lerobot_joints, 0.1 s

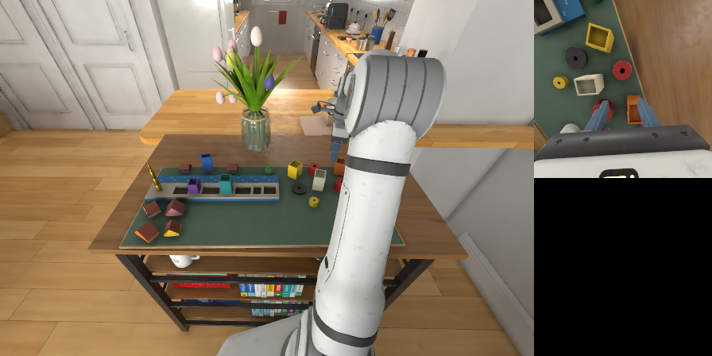R joints 28 24 89 2 68 -89, 549 -253 106, 1 4 -100, 87 -50 -1, 51. Torso joints 455. Base. Head -15 42. Camera 5 128 553, 72 -19 -67, -26 -97 0
{"j1.pos": 28.2, "j2.pos": 23.7, "j3.pos": 88.8, "j4.pos": 2.4, "j5.pos": 67.8, "j6.pos": -89.1, "grip.pos": 46, "t1.pos": 455.0, "forward.pos": 0.0, "left.pos": 0.0, "turn_left.pos": 0.0, "pan.pos": -15.1, "tilt.pos": 41.9}

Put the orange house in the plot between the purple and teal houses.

{"j1.pos": 31.2, "j2.pos": 26.8, "j3.pos": 85.5, "j4.pos": 0.8, "j5.pos": 67.6, "j6.pos": -90.1, "grip.pos": 46, "t1.pos": 455.0, "forward.pos": 0.1, "left.pos": 0.0, "turn_left.pos": 0.0, "pan.pos": -15.1, "tilt.pos": 41.9}
